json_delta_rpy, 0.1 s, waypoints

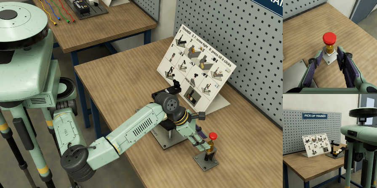R 787 -225 137, 62 -16 -77, -26 -97 -1, 43. Base. Camera 469 -876 1037, 8 72 -69, 99 -10 1

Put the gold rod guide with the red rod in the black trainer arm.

{"arm": {"position": {"x": 15.7, "y": -4.3, "z": -10.7}, "rotation": {"roll": -0.1, "pitch": 0.1, "yaw": -0.5}, "grip": 0.31}, "base": {"forward": -0.7, "left": -0.1, "turn_left": 0.0}}
